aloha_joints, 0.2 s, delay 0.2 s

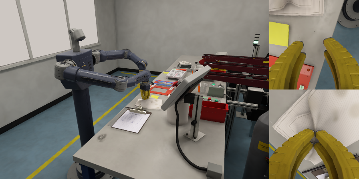R joints 76 -10 -90 67 -137 105 -6, 565 199 904, 0 0 -100, 77 -64 0, 1. L joints 77 69 -89 116 -115 82 125, 493 353 951, 6 -25 -97, -97 -22 0, 42. Camera 973 -1339 1661, -29 88 -38, 95 31 -3
[1.342, 1.205, -1.548, 2.020, -2.004, 1.431, 2.177, 0.38, 1.321, -0.176, -1.567, 1.163, -2.395, 1.832, -0.112, 0.01]

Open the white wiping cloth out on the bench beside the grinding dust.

[1.342, 1.205, -1.548, 2.020, -2.004, 1.432, 2.177, 0.37, 1.393, -0.145, -1.531, 1.192, -2.370, 1.900, -0.156, 0.00]
